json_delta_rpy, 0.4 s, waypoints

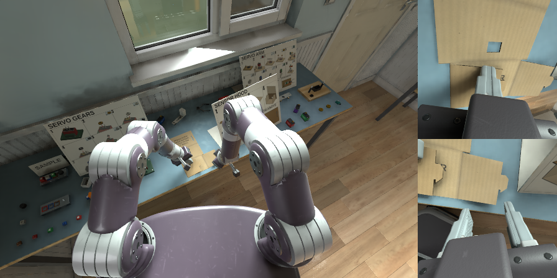R 452 -89 75, 37 9 -92, 65 -73 20, 50. L 483 62 23, 16 -38 -91, 34 -85 41, 0. Base. Camera 13 -5 944, 55 -4 -84, -7 -100 0

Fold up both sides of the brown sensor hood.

{"right": {"position": {"x": -4.0, "y": -2.0, "z": -0.2}, "rotation": {"roll": 6.1, "pitch": -3.0, "yaw": -9.6}}, "left": {"position": {"x": -0.6, "y": 0.0, "z": -1.2}, "rotation": {"roll": -0.2, "pitch": 0.4, "yaw": -0.7}}, "base": {"forward": 0.0, "left": -0.1, "turn_left": 0.0}}
